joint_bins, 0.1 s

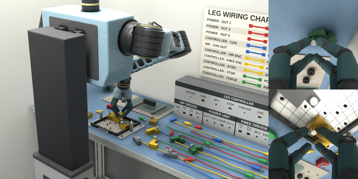R joints 78 -8 -121 83 -104 52 143, 341 121 45, 4 15 -99, -72 69 8, 17, tips 19 -16 131, 19 17 131, -19 12 131, -19 -12 130. L joints 70 38 -105 36 -73 62 1, 561 415 45, 1 -6 -100, 99 10 0, 6, tips 19 12 130, 19 -11 131, -19 -5 130, -19 6 130. Torso joints 852. Base. Camera -854 -944 787, 72 59 -37, 64 -77 1

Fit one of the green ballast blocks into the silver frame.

131 129 129 132 128 130 129 46 128 129 128 128 126 128 128 128 128 128 127 128 139 144 123 164 118 128 136 0 128 127 128 128 129 127 128 130 127 128 127 127 128 128 128 128
